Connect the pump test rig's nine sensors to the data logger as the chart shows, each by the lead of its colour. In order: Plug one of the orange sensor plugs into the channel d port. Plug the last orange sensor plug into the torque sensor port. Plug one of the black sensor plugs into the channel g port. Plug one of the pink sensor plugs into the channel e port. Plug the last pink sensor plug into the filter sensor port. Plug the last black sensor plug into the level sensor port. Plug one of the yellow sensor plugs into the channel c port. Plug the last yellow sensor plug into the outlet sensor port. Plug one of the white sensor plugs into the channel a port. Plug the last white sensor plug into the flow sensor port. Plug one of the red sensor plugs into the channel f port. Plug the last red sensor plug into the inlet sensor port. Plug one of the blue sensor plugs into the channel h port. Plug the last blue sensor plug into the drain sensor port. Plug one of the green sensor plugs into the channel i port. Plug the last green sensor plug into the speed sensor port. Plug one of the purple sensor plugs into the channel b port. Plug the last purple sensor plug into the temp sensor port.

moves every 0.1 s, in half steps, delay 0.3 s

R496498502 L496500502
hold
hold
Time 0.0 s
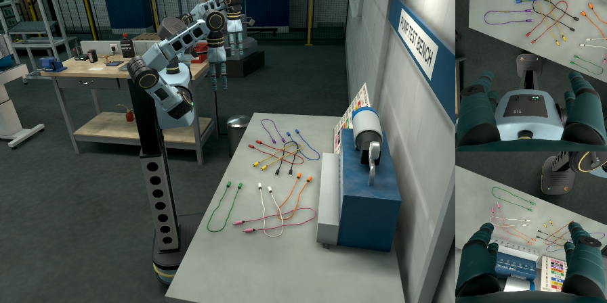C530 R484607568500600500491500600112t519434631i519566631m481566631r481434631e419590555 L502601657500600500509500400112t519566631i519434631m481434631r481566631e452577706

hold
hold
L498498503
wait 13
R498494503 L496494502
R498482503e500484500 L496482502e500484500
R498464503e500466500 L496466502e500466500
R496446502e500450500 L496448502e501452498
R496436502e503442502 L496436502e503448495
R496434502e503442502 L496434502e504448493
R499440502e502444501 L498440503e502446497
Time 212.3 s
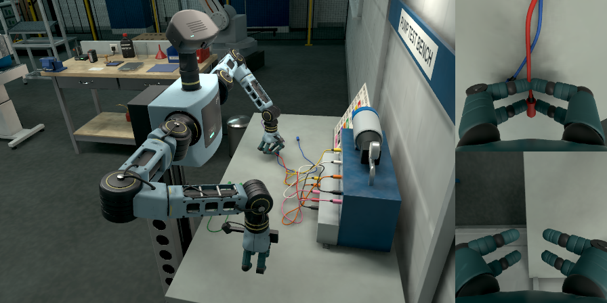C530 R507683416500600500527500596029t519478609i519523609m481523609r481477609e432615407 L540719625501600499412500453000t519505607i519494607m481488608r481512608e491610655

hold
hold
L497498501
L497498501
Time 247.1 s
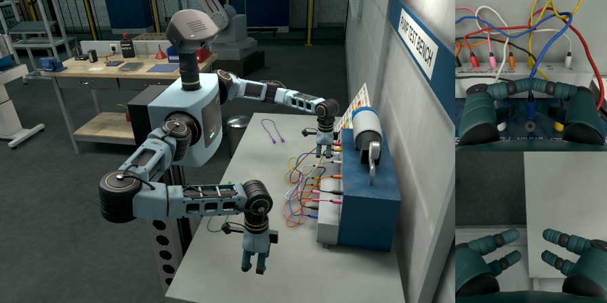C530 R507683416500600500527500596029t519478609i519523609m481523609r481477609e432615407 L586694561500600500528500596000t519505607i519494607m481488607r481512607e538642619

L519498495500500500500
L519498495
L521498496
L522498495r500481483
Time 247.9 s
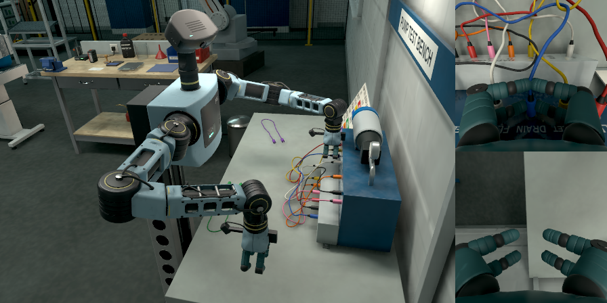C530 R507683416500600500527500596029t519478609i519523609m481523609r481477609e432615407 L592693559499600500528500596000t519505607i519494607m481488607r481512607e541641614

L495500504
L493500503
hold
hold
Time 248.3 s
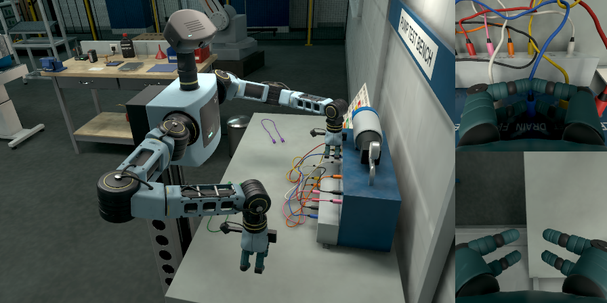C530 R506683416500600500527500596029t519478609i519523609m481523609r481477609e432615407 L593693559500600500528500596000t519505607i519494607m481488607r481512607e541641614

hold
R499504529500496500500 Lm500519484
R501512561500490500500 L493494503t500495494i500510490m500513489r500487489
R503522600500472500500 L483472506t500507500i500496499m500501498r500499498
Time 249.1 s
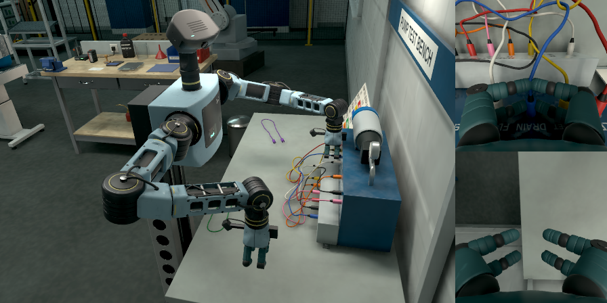C530 R508686426500600500519500598029t519478609i519523609m481523609r481477609e436616406 L593692559500600500528500596001t519509608i519492606m481487607r481512607e540641616

R518528625502416501500 L358484592t500502500m500498500
R520528622502416501500 L388492624
R519528619502416501500e612552516 L424494650500498504500t500499500
R515528623501416498500e614548524 L458496666
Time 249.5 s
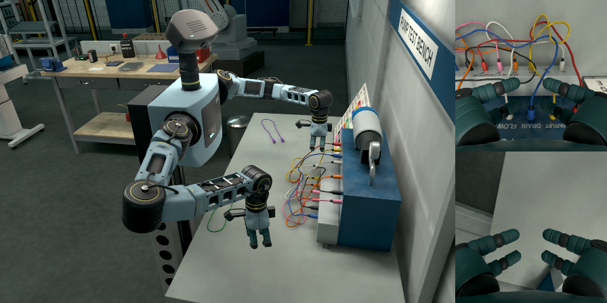C530 R509691448500600499476501597029t519478609i519523609m481523609r481477609e450624405 L573684566501600500528500596030t519523609i519477609m481477609r481523609e530637632

R513528627501416498500 L481496668
R511530633501416498500 L494496646
R512532640500418500500 L500496617502498501500
R516534645502428501500 L501498573
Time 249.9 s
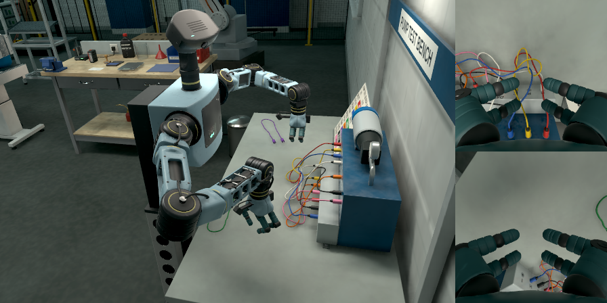C530 R512696468499600499434500575029t519478609i519523609m481523609r481477609e469632409 L561683589500600499527501596029t519523609i519477609m481477609r481523609e510621650

R517538643500440500500
R511540621501462498500
R505538592
R500526554
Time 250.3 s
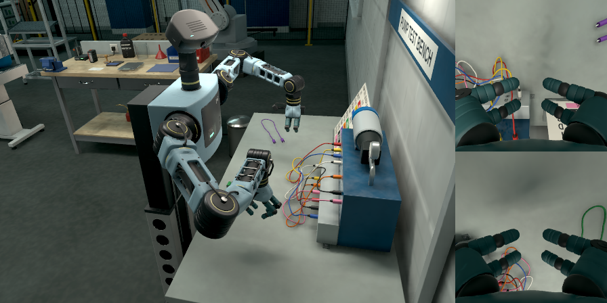C530 R515701491499600498408500538029t519478609i519523609m481523609r481477609e491642422 L561683607500600499527501596029t519522609i519477609m481477609r481523609e501612653

hold
R497504505503500499500
hold
hold
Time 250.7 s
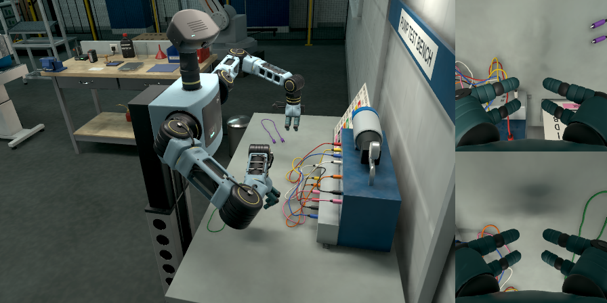C530 R516707506500600498403500526029t519478609i519523609m481523609r481477609e498647432 L561683608500600500527500596029t519522609i519477609m481477609r481523609e501612653

hold
hold
hold
hold
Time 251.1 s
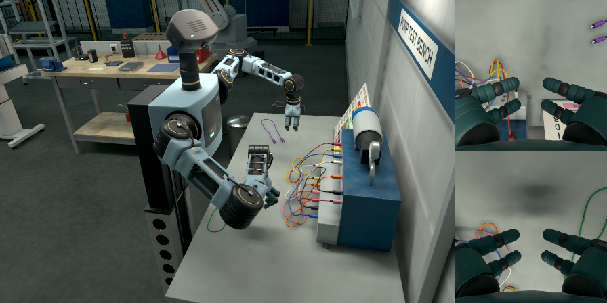C530 R516707506500600499403500526029t519478609i519523609m481523609r481477609e498647432 L561683608500600500527500596029t519522609i519477609m481477609r481523609e501612653

R497500493 L496498495
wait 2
R497500498
L497498498
hold
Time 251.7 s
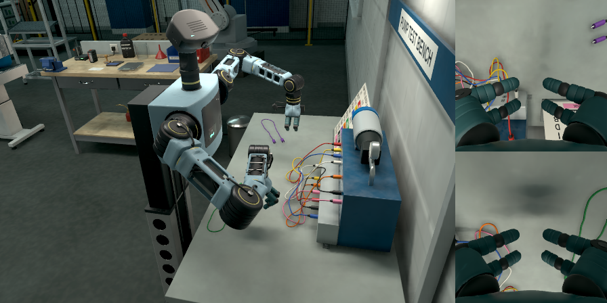C530 R516707505500600499404500526029t519478609i519523609m481523609r481477609e497647432 L561683608500600500527500596029t519522609i519477609m481477609r481523609e501612653

hold
B499501500
B494507500
B485516500
L495498504500500500500 B475525499
B467533499
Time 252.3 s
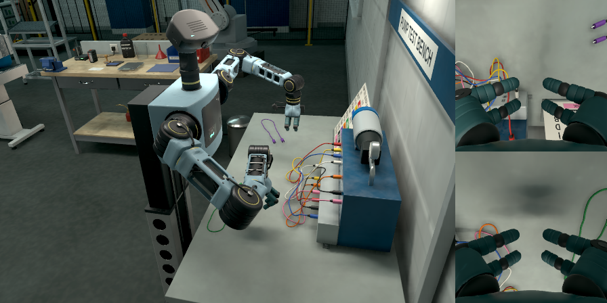C530 R516707505500600499403500526029t519478609i519523609m481523609r481477609e497647433 L561683608500600500527500596029t519522609i519477609m481477609r481523609e501612654

B461540499
B457545499
B454547499
B453548499
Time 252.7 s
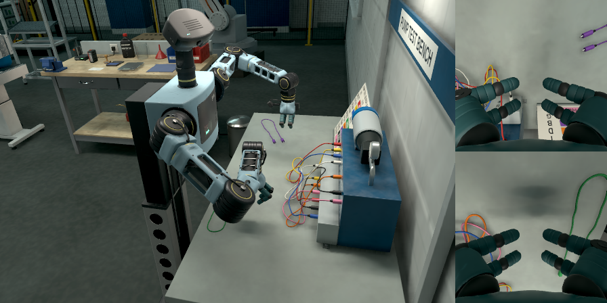C530 R508707519500600499404500526029t519478609i519523609m481523609r481477609e488647448 L553683621500600500527500596029t519522609i519477609m481477609r481523609e492612670

R499500497 B454547499
B458544499
B463538499
B469531499
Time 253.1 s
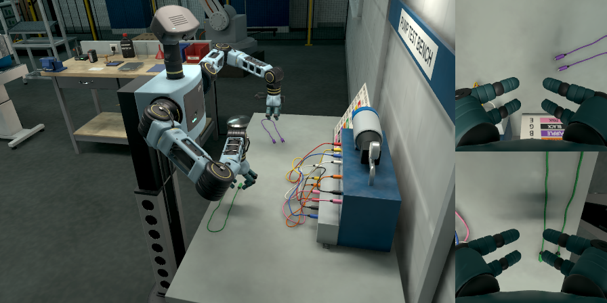C530 R495707543500600499404500527029t519478609i519523609m481523609r481477609e474647472 L540683645499600500527500596029t519522609i519477609m481477609r481523609e480612693

B477524499
B486515500
hold
hold
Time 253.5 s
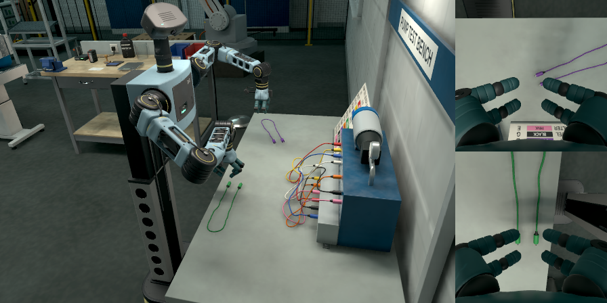C530 R484707561500600499404500527029t519478609i519523609m481523609r481477609e465647488 L530683664500600500527500596029t519522609i519477609m481477609r481523609e471613710

hold
hold
hold
hold
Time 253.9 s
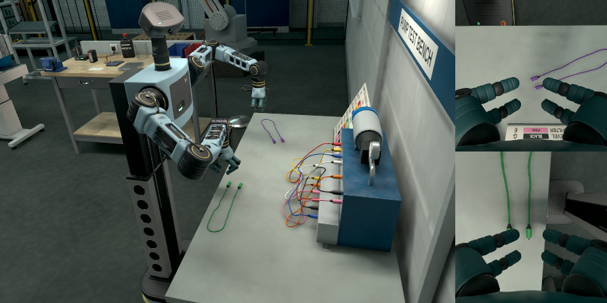C530 R483707564500600499404500527029t519478609i519523609m481523609r481477609e464647490 L529683666500600500527500596029t519522609i519477609m481477609r481523609e470613712

hold
hold
hold
R502528501500502500500t500501500i500499500r500501500
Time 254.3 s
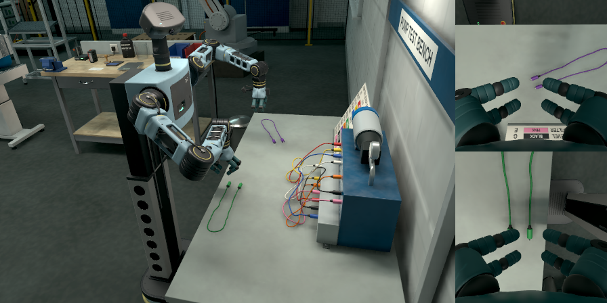C530 R483707564500600499404500527029t519478609i519523609m481523609r481477609e464647490 L529683666500600500527500596029t519522609i519477609m481477609r481523609e470612712

R503556507t500504497i500494497m500494497r500507496
R502586508500504500500t500503500i500496500m500496500r500503500
R503600507t500505497i500493496m500493496r500507496
R501596503t500499501i500501501m500501501r500499501
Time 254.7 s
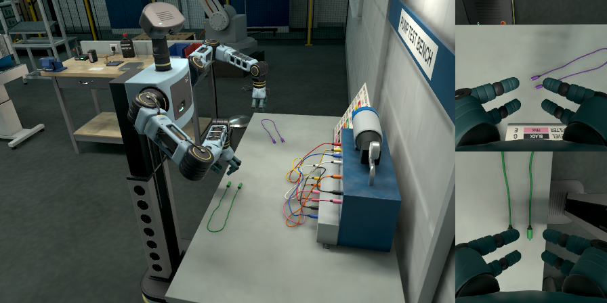C530 R483709564500600499404500527028t519478609i519522609m481523609r481478609e464648491 L529683666499600500527500596029t519522609i519477609m481477609r481523609e470612712

R500582500501502498500t500500501i500501501m500501501r500499501
R498560499
R498538499
R498520499m500500501
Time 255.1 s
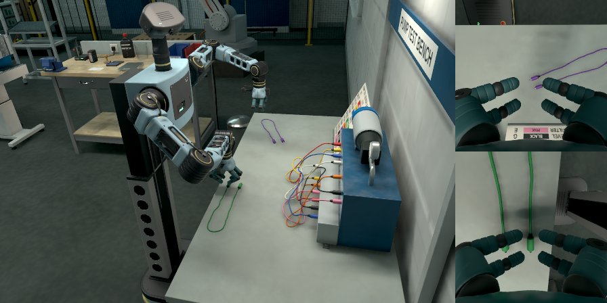C530 R484725565499600499404499529020t519481608i519518607m481518607r481483607e462654495 L529683666500600500527500596029t519522609i519477609m481477609r481523609e470612712

hold
hold
Rr500500501
hold
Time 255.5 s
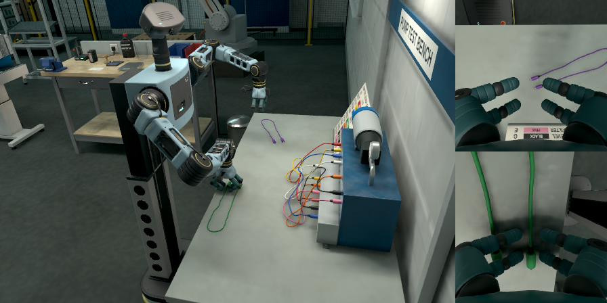C530 R484731565499600499404500529022t519481609i519519609m481519609r481481608e462656496 L529683666500600500527500596029t519522609i519477609m481477609r481523609e470612712

hold
Rt500505500i500495500m500496500r500504500
hold
Rt500505500m500496500r500504500
Rt500505501i500495501m500496501r500504501
Rt500504501i500496501m500496501r500504501
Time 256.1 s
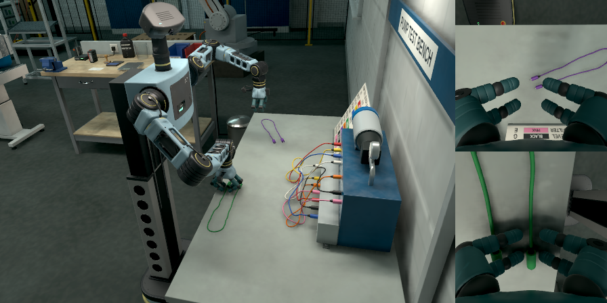C530 R484731565500600499404500529015t519485609i519516609m481517608r481484608e462656496 L529683666499600500527500596029t519522609i519477609m481477609r481523609e470612712

Rt500505501i500496501m500500501r500499501
Rt500505500i500495500m500501500
Rt500505500i500495500
Rt500505500i500495500
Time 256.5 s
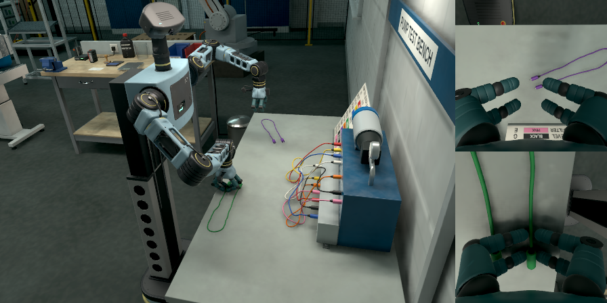C530 R484731565500600499404500529005t519490609i519511609m481514609r481486609e462656496 L529683666500600500527500596029t519522609i519477609m481477609r481523609e470612712

Rt500505500i500495500
Rt500503497i500495496m500495497r500505497
Rt500508492i500486489m500486491r500514491
Rt500513487i500480480m500480483r500520483
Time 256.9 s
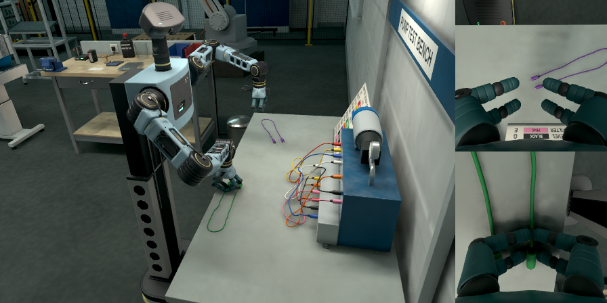C530 R484731565500600499404500529000t519494610i519509610m481515609r481485609e462656496 L529683666500600500527500596029t519522609i519477609m481477609r481523609e470612712

Rt500514487i500479479m500480482r500520482
R497488498i500480480m500481483
R498466496i500482482r500519483
R503430488
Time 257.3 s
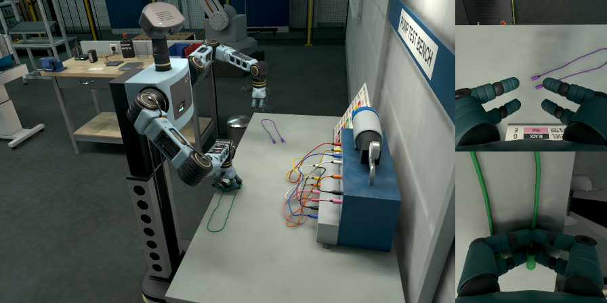C530 R484731565500600499404500529000t519495608i519506608m481512607r481488607e462656496 L529683666499600500527500596029t519522609i519477609m481477609r481523609e470612712

R509392473
R514372462
R516374454
R514402462
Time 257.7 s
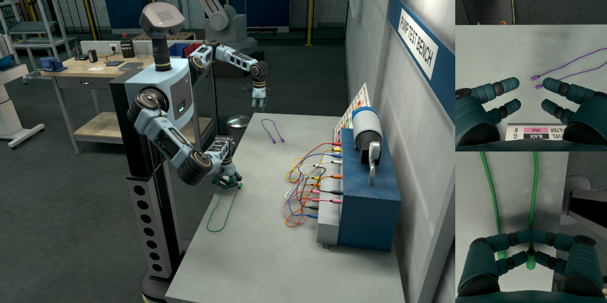C530 R485722564500600499404500530000t519495608i519506608m481512607r481488607e462652493 L529683666499600500527500596029t519522609i519477609m481477609r481523609e470612712

R508440475
Rt500512489
hold
hold
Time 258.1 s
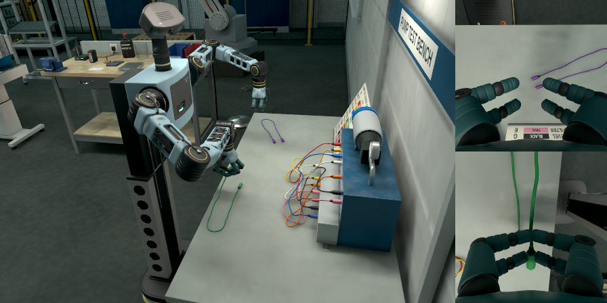C530 R487705558500600499404500530000t519496607i519506608m481512607r481488607e462644486 L529683666499600500527500596029t519522609i519477609m481477609r481523609e470612712

hold
B501500500
B508504500
B521511501
B534519501
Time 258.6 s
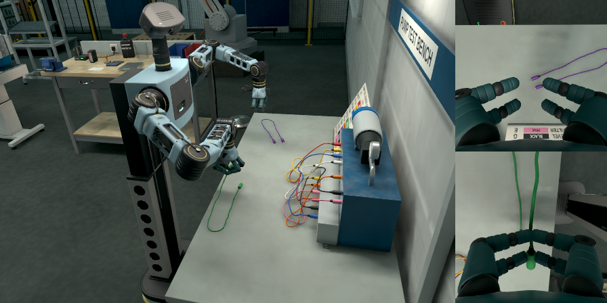C530 R488704557500600499404500529000t519496607i519506608m481512607r481488607e462644486 L529683666499600500527500596029t519522609i519477609m481477609r481523609e470612712

B543523501
B545524501
B540521502
B528515501
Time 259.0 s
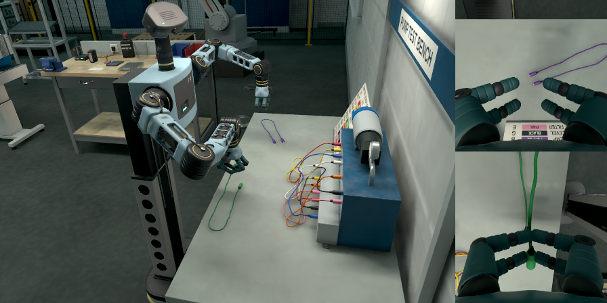C530 R497704559500600499404500529000t519496607i519506608m481512607r481488607e475644489 L538682668500600500527500596029t519522609i519477609m481477609r481523609e483612715

B513507500
hold
hold
hold
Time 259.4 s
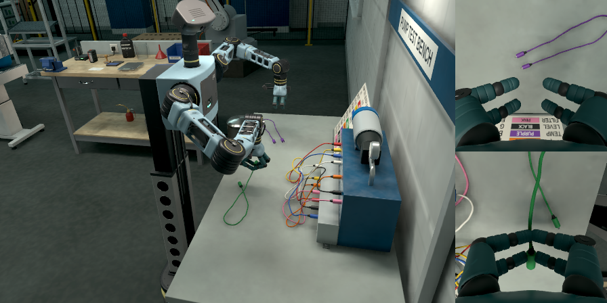C530 R516704564499600499404499529000t519496607i519506608m481512607r481488607e489644492 L557684673499600500527500596029t519522609i519477609m481477609r481523609e496612718

hold
hold
hold
hold
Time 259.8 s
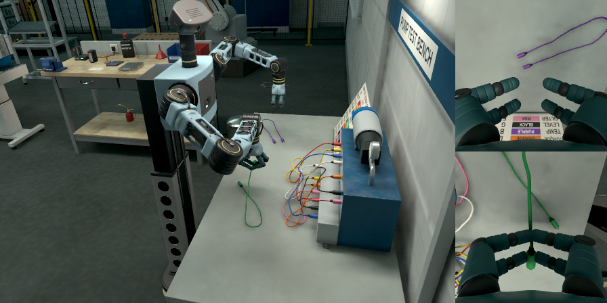C530 R514704563500600499404500529000t519496607i519506608m481512607r481488607e489644492 L554682672500600500527500596029t519522609i519477609m481477609r481523609e496612718

hold
hold
hold
hold
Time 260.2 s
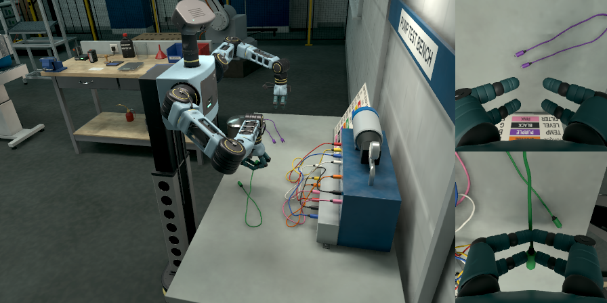C530 R515704564500600499404500529000t519496607i519506608m481512607r481488607e489644492 L556683672499600500527500596029t519522609i519477609m481477609r481523609e496612718

R502484473500510500500
R505468445500524500500
R509448407500546500500
R512438383500562500500
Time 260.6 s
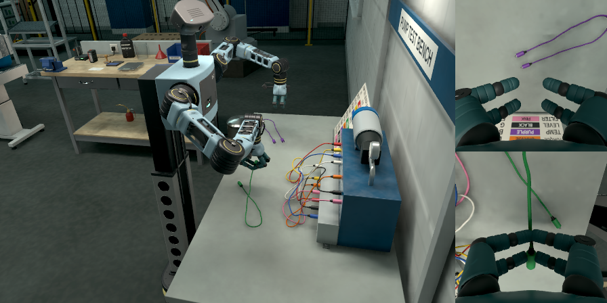C530 R515704564499600499404500529000t519496607i519506608m481512607r481488607e489643492 L556683672499600500527500596029t519522609i519477609m481477609r481523609e496612718

R513436373500576500500
R516442372500582500500
R520458374500586500500
R521478375500586500500
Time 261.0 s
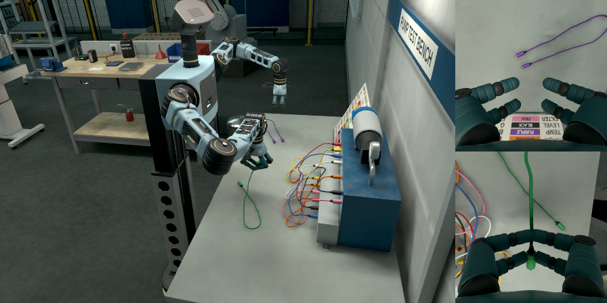C530 R517696549499600500415500552000t519496607i519506608m481512607r481488607e478637481 L555683672500600500527500596029t519522609i519477609m481477609r481523609e496612718

R525504377498586499500
R525528380498586499500
R531554386498586499500
R536576389498584499500
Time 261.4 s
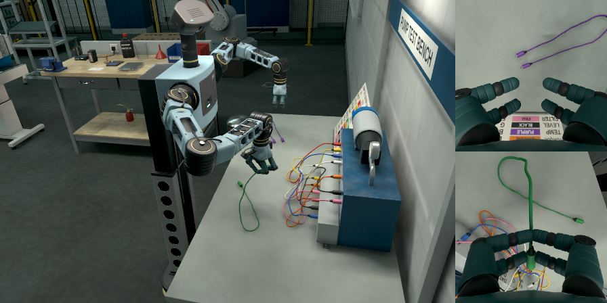C530 R520690531499600501444499583000t519496607i519506608m481512607r481488607e468632475 L555683672499600500527500596029t519522609i519477609m481477609r481523609e496612718

R551592395498580499500
R565604404498572499500e535528516
R580608417498552499500e556538527
R589604430
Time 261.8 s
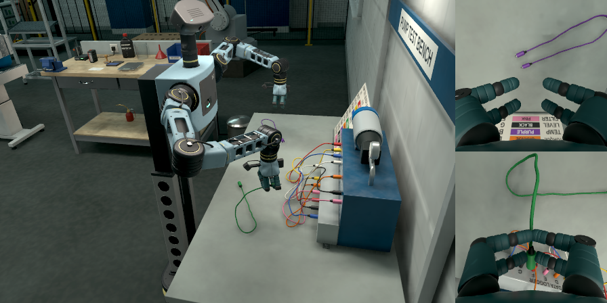C530 R527698510499600501495499600000t519496607i519506608m481512607r481488607e461633473 L555683672500600500527500596029t519522609i519477609m481477609r481523609e496612718

R584588450
R568568468i500481481
R542542485498500496500
hold
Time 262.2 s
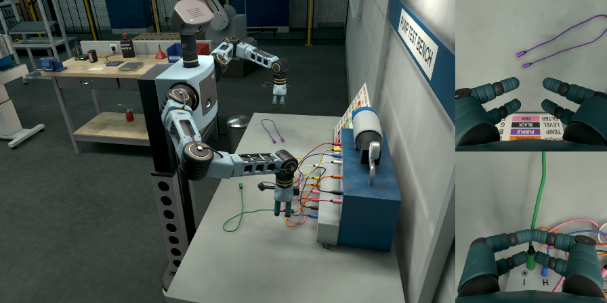C530 R540716496499600501523499597000t519495608i519507608m481511607r481488607e471639478 L555683672500600500527500596029t519522609i519477609m481477609r481523609e496612718

hold
hold
hold
hold
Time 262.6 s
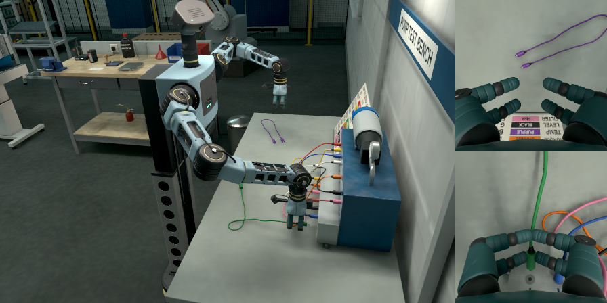C530 R547723493499600500524500597000t519495608i519507608m481511607r481488607e476642482 L555683672500600500527500596029t519522609i519477609m481477609r481523609e496612718

hold
hold
hold
R499498502
hold
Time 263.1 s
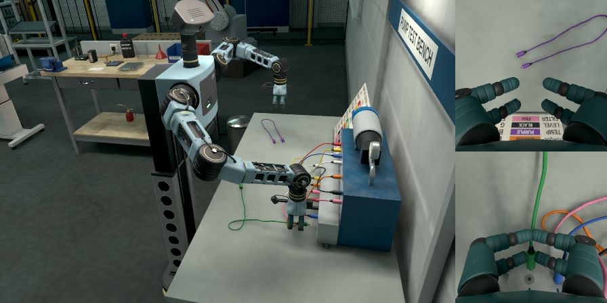C530 R547723494500600500524500597000t519495608i519507608m481511607r481488607e476642482 L555683672500600500527500596029t519522609i519477609m481477609r481523609e496612718

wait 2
R512500496501500503500
R525498489
R531498488
R525498489
R521500492
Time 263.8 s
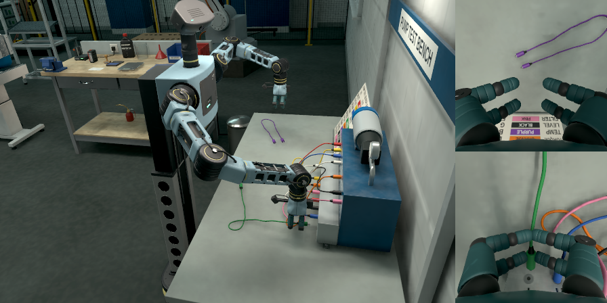C530 R548723494499600500524500597000t519495608i519507608m481511607r481488607e478642483 L555683672500600500527500596029t519522609i519477609m481477609r481523609e496612718

R519500492
R519498492
R520498493m500482484
R525498494
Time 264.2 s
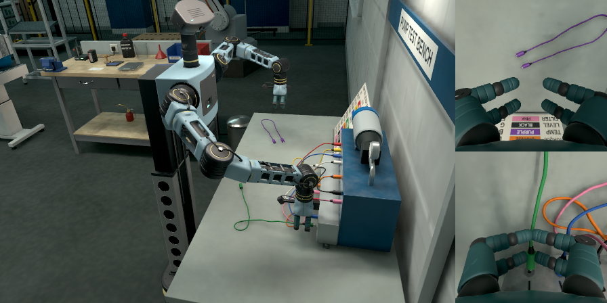C530 R553723492498600501524500597000t519495608i519507608m481511607r481488607e482643486 L556683672500600500527500596029t519522609i519477609m481477609r481523609e496612718

R527498493500500500500
R525498494
hold
R505500499
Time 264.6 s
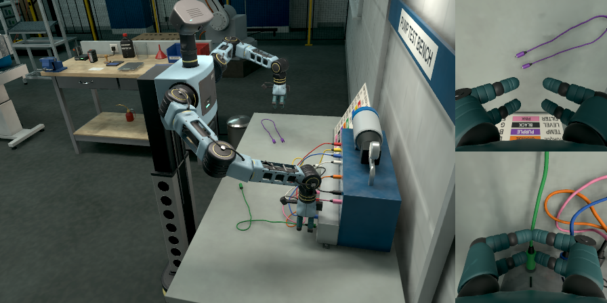C530 R555723491499600500524500597000t519495608i519507608m481511607r481488607e484643488 L555683672500600500527500596029t519522609i519477609m481477609r481523609e496612718

R497500501
R496500502
hold
hold
